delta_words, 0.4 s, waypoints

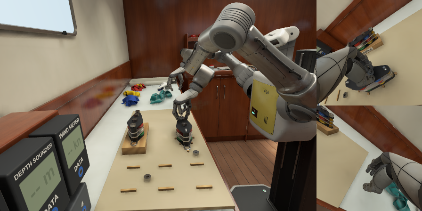R 104 294 1223, 0 100 0, -100 0 1, 35, tips 14 25 134, 26 76 135, 7 76 135, -11 44 71. L 100 351 840, 0 100 -1, 98 0 21, 17, tips 16 -32 134, 25 -66 135, 7 -65 135, -11 -47 60. Base. Camera 1269, -2 32 95, 100 6 0

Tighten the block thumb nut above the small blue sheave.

R right 0 close 1t500500500i500500500m500500500r500500500 L right 1 down 1 tipaway 1 cw 47 close 15t500484495i499506498m499505498r500501500 B500500500
